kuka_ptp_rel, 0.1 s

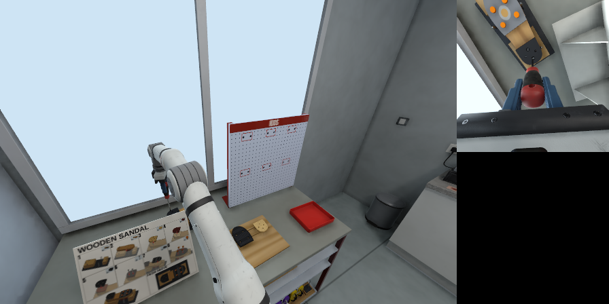R joints -12 50 53 0 77 118, 746 143 311, 0 0 -100, -96 28 0, 31. Torso joints 560. Base. Camera 7 112 843, 82 -38 -43, -42 -91 0

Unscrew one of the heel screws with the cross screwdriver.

PTP_REL {A1 -0.05, A2 0.13, A3 0.52, A4 0.01, A5 -0.63, A6 -4.67}
GRIP(21.5)
